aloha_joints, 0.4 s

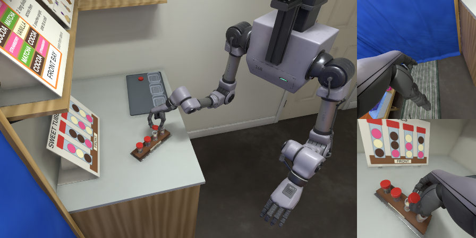R joints 0 2 113 -25 -79 73, 478 -349 104, 36 15 -92, 38 -93 0, 26, tips 15 26 124, 22 68 125, 5 67 125, -12 43 56, -28 40 51. L joints 4 14 127 11 -93 8, 457 313 154, 0 0 -100, -100 0 0, 96, tips 15 12 123, 26 -105 124, 5 -106 125, -16 -106 122, -40 -102 103. Torso joints 619. Base. Camera 1023 394 1040, -50 -52 -70, -72 69 0
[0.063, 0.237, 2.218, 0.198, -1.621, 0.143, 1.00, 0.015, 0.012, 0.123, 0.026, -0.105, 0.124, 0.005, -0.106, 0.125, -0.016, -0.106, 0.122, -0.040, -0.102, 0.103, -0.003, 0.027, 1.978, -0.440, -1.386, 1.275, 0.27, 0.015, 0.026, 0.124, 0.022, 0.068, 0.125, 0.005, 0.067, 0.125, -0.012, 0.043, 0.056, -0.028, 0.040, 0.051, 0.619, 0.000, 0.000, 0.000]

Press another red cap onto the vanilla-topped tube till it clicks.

[0.063, 0.238, 2.219, 0.198, -1.621, 0.143, 1.00, 0.015, 0.012, 0.123, 0.026, -0.105, 0.124, 0.005, -0.106, 0.125, -0.016, -0.106, 0.122, -0.040, -0.102, 0.103, -0.014, 0.016, 1.925, -0.455, -1.315, 1.307, 0.11, 0.018, 0.050, 0.117, 0.021, 0.054, 0.121, 0.005, 0.056, 0.121, -0.012, 0.043, 0.056, -0.027, 0.040, 0.051, 0.619, 0.000, 0.000, 0.000]
